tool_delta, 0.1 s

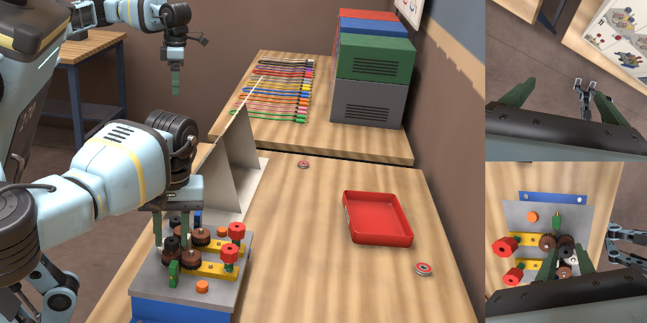R -102 520 712, 0 100 0, -99 0 -12, 34. L -179 446 1393, 0 100 0, 12 0 -99, 110. Base. Camera 654, 2 45 89, 100 -6 0

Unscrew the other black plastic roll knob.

R500500500500500500466 L500500500 B500500500
